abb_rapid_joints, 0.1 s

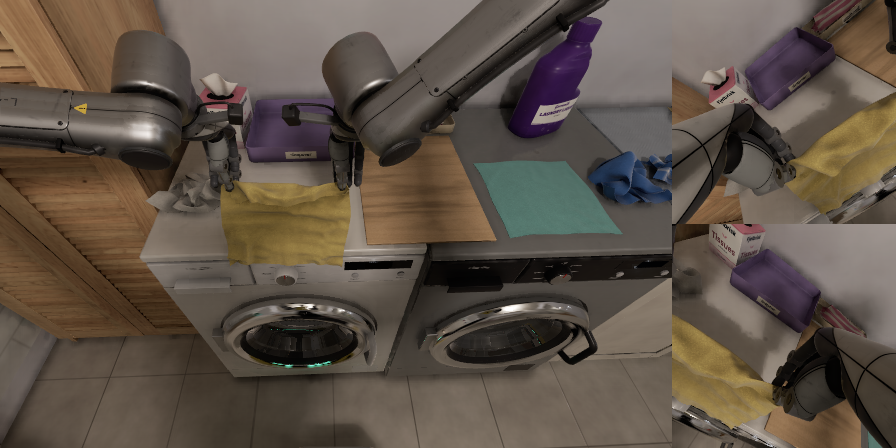R joints 123 39 -122 122 73 -47 113, 576 -12 152, -18 0 -98, 98 1 -18, 0, tips 18 48 132, 25 60 135, 6 59 134, -11 57 131. L joints 86 70 -85 132 65 -72 86, 573 194 155, -19 0 -98, -98 0 19, 0, tips 18 -46 133, 25 -60 136, 6 -58 134, -11 -54 132. Torso joints 701. Base. Head 0 49. Camera 134 1 547, 66 0 -75, 0 -100 0
T_ROB_R: MoveAbsJ [123.1,38.6,-121.9,122.5,72.7,-47.2,113.0], vmax, fine, tool0;
T_ROB_R: g_MoveTo 0.0;
T_ROB_R: Set_thumb [18.3,47.6,131.8];
T_ROB_R: Set_index [24.8,60.5,134.9];
T_ROB_R: Set_middle [6.0,59.3,134.2];
T_ROB_R: Set_ring [-11.2,56.7,131.1];
T_ROB_L: MoveAbsJ [85.6,70.3,-85.1,132.0,65.0,-72.2,86.2], vmax, fine, tool0;
T_ROB_L: g_MoveTo 0.0;
T_ROB_L: Set_thumb [17.9,-46.1,133.0];
T_ROB_L: Set_index [24.9,-60.1,135.5];
T_ROB_L: Set_middle [6.4,-58.1,134.4];
T_ROB_L: Set_ring [-10.9,-53.7,131.5];
Set_torso [701.5];
Set_base [0.0,0.0,0.0];
Set_head [0.0,48.8];

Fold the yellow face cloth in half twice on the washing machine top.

T_ROB_R: MoveAbsJ [122.3,37.6,-122.9,120.1,71.0,-46.8,113.5], vmax, fine, tool0;
T_ROB_R: Set_thumb [19.2,59.4,126.8];
T_ROB_R: Set_index [23.3,51.2,131.6];
T_ROB_R: Set_middle [6.0,56.5,133.0];
T_ROB_L: MoveAbsJ [84.6,69.2,-85.5,129.8,62.0,-71.1,85.9], vmax, fine, tool0;
T_ROB_L: Set_thumb [18.9,-61.6,125.9];
T_ROB_L: Set_index [22.7,-47.6,130.6];
T_ROB_L: Set_middle [6.2,-54.9,133.2];
T_ROB_L: Set_ring [-10.9,-54.1,131.5];
Set_torso [702.4];
Set_base [-0.2,0.0,0.0];
